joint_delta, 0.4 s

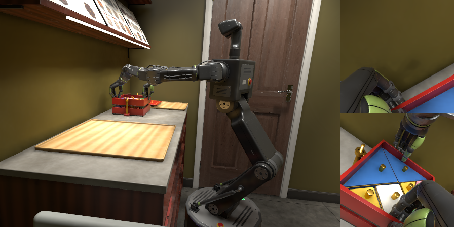R joints 85 -11 -86 62 57 -59 50, 540 226 968, 1 10 -99, 85 53 7, 2, tips 15 37 125, 22 54 125, 4 54 125, -12 54 120, -28 52 108. L joints 82 39 -76 56 56 -64 56, 700 362 967, 9 -14 -99, -85 -53 0, 1, tips 15 -37 124, 21 -53 125, 3 -54 126, -12 -54 122, -28 -53 109. Torso joints 414. Base. Camera -535 1294 1196, 61 -76 -22, -77 -63 4

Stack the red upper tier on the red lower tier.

R494499497500492503507499t504531486i498485493m501495498r501494497l501498500 L494500500501493504511499t504469485i499511496m502509496r501503499l501505498 B500500500
